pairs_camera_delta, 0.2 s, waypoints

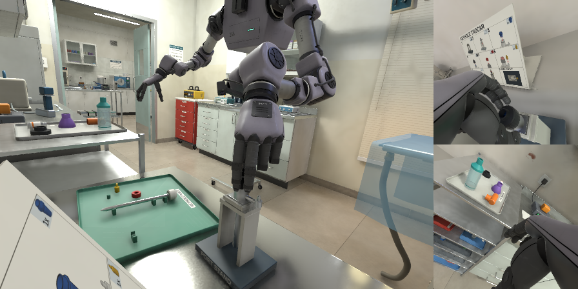R -350 -241 1159, -7 96 26, -82 9 -57, 96, tips 15 -12 123, 26 105 124, 5 106 125, -16 106 122, -40 102 103. L 47 57 387, -8 96 26, 16 -25 96, 47, tips 15 -16 124, 23 -78 125, 5 -78 125, -11 -41 66, -27 -37 59. Base. Camera 327, 7 -96 -26

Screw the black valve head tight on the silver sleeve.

R: position x=+0 y=+0 z=+0 rotation rx=-0.1 ry=+0.0 rz=+0.0 | L: position x=+0 y=+0 z=-1 rotation rx=+1.7 ry=-25.9 rz=-7.3 thumb thumb_x=+0 thumb_y=+0 thumb_z=+0 index index_x=+0 index_y=+0 index_z=+0 middle middle_x=+0 middle_y=+0 middle_z=+0 ring ring_x=+0 ring_y=+0 ring_z=+0 little little_x=+0 little_y=+0 little_z=+0
